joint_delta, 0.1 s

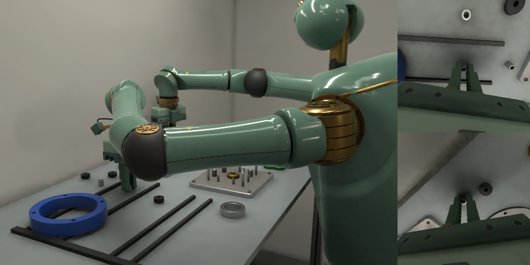R joints 113 12 -93 42 -122 111 -161, 711 -157 839, 0 0 -100, -42 -91 0, 12. L joints 102 42 -76 94 129 -124 84, 588 229 838, 0 0 -100, -17 -99 0, 12. Torso joints 146. Base. Camera 5 981 1195, 45 -86 -24, -89 -46 0

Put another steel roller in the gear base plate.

R499500500498500499499488 L502499498499502498501488 B500500500
